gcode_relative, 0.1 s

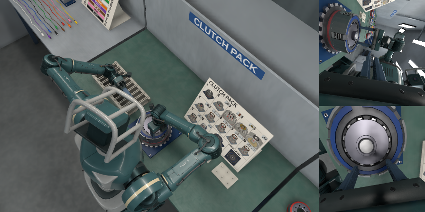R 303 58 961, 0 0 -100, 100 6 0, 72. L 266 258 1056, 5 -99 -11, 1 -11 99, 9. Base. Camera -36 -442 2328, 27 40 -88, 82 -58 -1

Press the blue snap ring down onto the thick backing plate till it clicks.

T1 G91 G1 X-0.2 Y0.0 Z12.7
T2 G91 G1 X0.3 Y6.8 Z7.1 A0.0 B0.0 C0.0 S48.8
